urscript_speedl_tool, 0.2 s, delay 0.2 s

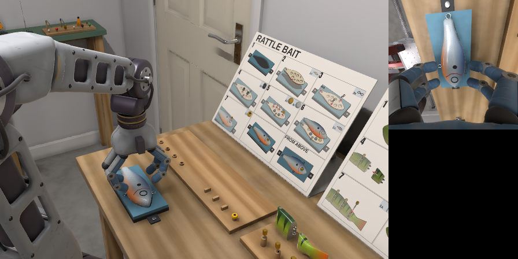R -127 539 696, 0 100 -2, 90 0 44, 53, tips 18 -34 134, 18 34 134, -18 34 134, -18 -35 134. Camera 589, 0 50 86, 100 0 0

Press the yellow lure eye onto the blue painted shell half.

speedl(in_tool([-0.041, 0.035, -0.094, 0.02, 0.06, 0.00]), a=5)
rq_move(172)
set_thumb([0.000, 0.040, -0.015])
set_index([0.000, -0.035, -0.015])
set_middle([0.000, -0.033, -0.013])
set_ring([0.000, 0.033, -0.015])
